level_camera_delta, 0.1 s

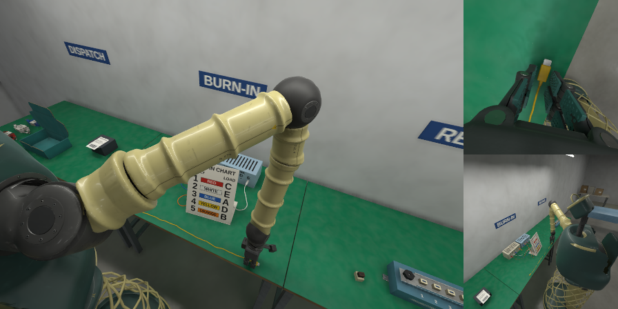R 127 926 387, 0 100 -1, -41 0 -91, 26. Base. Camera 945, 3 65 76, 100 -5 0

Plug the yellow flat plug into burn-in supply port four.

R500500499500500500474 B500500500
